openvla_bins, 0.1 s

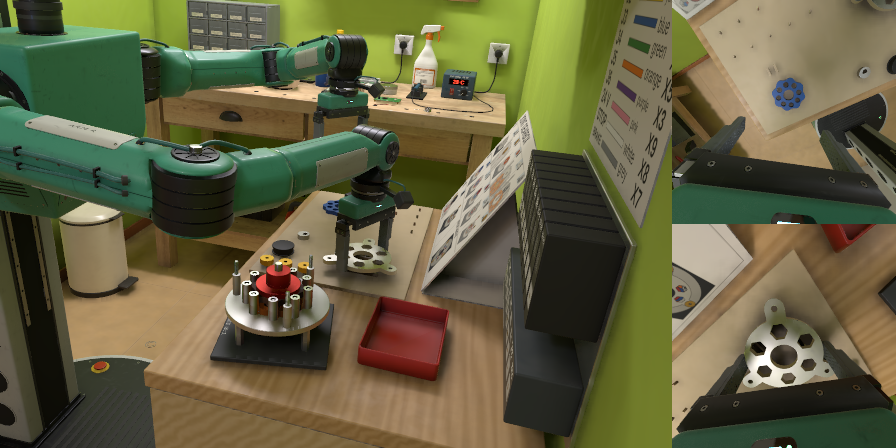R 52 58 1035, -6 91 41, -69 26 -68, 107. L 9 -178 1258, -6 91 41, -79 20 -58, 110. Camera 503, 6 -91 -41

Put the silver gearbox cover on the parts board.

128 129 128 128 128 128 235 128 128 128 128 128 128 255
